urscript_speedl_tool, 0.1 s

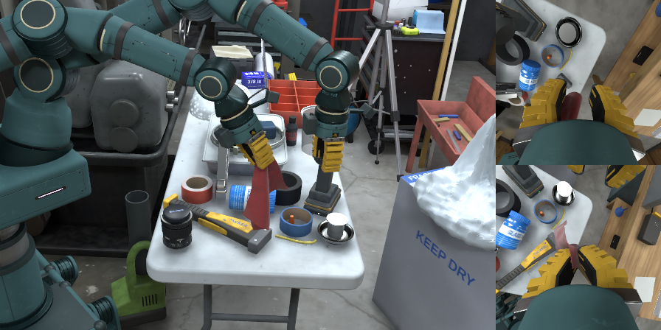R 49 513 898, 49 87 -5, 47 -31 -83, 0. L 187 518 918, 0 100 0, 19 0 -98, 36. Camera 772, 2 51 86, 100 -4 0

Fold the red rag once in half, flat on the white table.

speedl(in_tool([0.000, 0.000, 0.000, 0.00, 0.00, 0.00]), a=5) # right
rq_move(254) # right
speedl(in_tool([0.000, 0.000, 0.000, 0.00, 0.00, 0.00]), a=5) # left
rq_move(154) # left
